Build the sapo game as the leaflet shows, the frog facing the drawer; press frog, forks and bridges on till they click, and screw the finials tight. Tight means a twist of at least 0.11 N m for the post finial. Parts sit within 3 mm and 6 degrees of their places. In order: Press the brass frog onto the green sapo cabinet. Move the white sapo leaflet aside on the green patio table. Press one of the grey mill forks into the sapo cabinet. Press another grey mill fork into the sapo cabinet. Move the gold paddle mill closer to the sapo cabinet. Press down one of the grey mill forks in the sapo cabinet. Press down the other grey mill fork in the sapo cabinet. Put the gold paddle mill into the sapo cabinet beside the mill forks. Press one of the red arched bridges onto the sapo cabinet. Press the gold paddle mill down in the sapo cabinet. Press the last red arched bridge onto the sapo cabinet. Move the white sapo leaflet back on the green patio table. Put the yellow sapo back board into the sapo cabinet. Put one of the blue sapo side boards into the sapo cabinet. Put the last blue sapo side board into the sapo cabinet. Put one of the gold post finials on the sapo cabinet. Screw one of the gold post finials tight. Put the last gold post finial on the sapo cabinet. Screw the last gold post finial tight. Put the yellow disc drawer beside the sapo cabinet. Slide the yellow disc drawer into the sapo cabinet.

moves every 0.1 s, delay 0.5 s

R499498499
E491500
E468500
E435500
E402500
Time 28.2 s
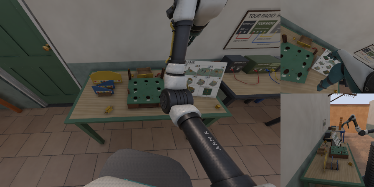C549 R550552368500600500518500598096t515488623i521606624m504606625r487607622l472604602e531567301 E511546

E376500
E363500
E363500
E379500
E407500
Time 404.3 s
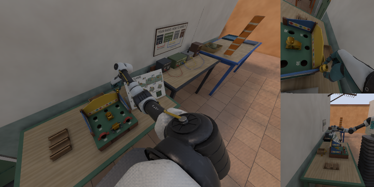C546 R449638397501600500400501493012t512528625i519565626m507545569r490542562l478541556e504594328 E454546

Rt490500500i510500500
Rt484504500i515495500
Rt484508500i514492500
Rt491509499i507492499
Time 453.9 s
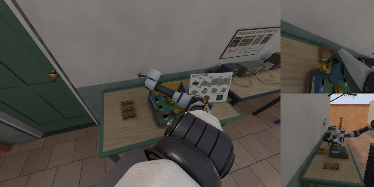C546 R524635403500600500520500598019t513523625i518569626m506545569r490542562l478541556e572593316 E454546

Rt509512499i493488497
Rt509506500i494491498
Rt509505500
Rt510505499i495491496
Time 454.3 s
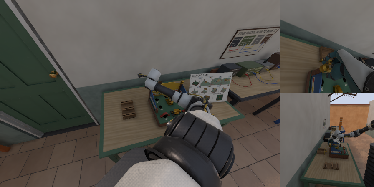C546 R524635403500600500520500598006t499532624i531561625m506545569r490542562l478541556e572593316 E454546

Rt510505498i493491496
Rt511506498i492491496
Rt512507498i493490496
Rt511509497i494489496
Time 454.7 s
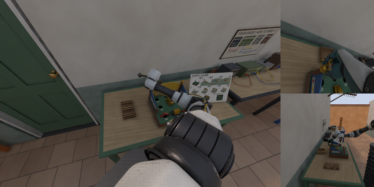C546 R524635403500600500520500598003t502534624i528561626m506545569r490542562l478541556e572593316 E454546

Rt510510497i495489496
hold
Rt503499500i498501500
Rt502496500i500504500
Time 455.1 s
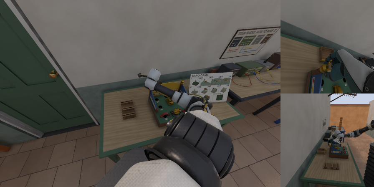C546 R524635403500600500520500598009t507530624i522564626m506545569r490542562l478541556e572593316 E454546

Rt501495500i501504500
Rt495497500i505502500
Rt489501500i511498500
Rt485506500i514494500
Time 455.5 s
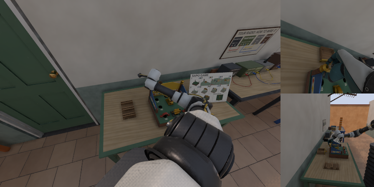C546 R524635403500600500520500598013t514527624i515565625m506545569r490542562l478541556e572593316 E454546

Rt487508500i512493500
Rt495509499i504492499
Rt504511499i497490498
Rt509512499i493488497
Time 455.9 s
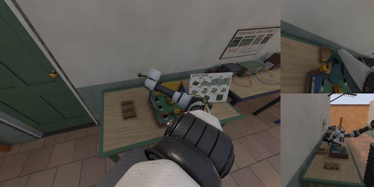C546 R524635403500600500520500598018t510523625i521568626m506545569r490542562l478541556e572593316 E454546

Rt510506500i494490497
Ri494491497
Rt509505499
Rt510506499i493491497
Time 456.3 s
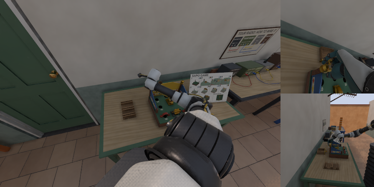C546 R524635403500600500520500598004t500534624i531560625m506545569r490542562l478541556e572593316 E454546

Rt511506498i493491496
Rt512507498i493491496
Rt512509497i494490496
Ri495489496
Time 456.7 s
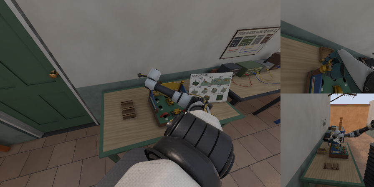C546 R524635403500600500520500598005t503533625i528561626m506545569r490542562l478541556e572593316 E454546

Rt509511497i496488497
Rt504499500i497500500
Rt502497500i498502500
Rt501495499i500504499
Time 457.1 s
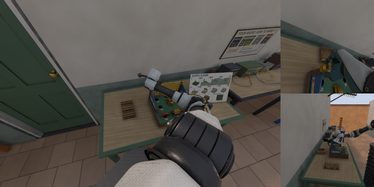C546 R524635403500600500520500598011t509529625i520564626m506545569r490542562l478541556e572593316 E454546

Rt498497499i503503499
Rt491500500i509500500
Rt486504500i513496500
Rt486507500i514493500
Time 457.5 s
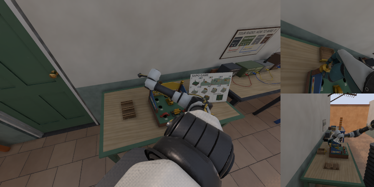C546 R524635403500600500520500598014t514526625i515567626m506545569r490542562l478541556e572593316 E454546

Rt492508500i507492500
Rt501510500i500491499
Rt507512499i494489497
Rt509511499i493488497
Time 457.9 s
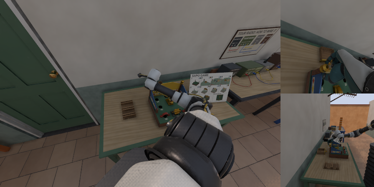C546 R524635403500600500520500598017t506525624i524567626m506545569r490542562l478541556e572593316 E454546

Rt509506499i494490497
Ri494491497
Rt510505499
Rt511506498i494491496
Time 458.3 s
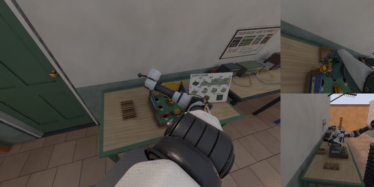C546 R524635403500600500520500598003t501535624i530560625m506545569r490542562l478541556e572593316 E454546

Rt511507498i493491496
Rt512508498i493491496
Rt511509497i493490496
Rt510510497
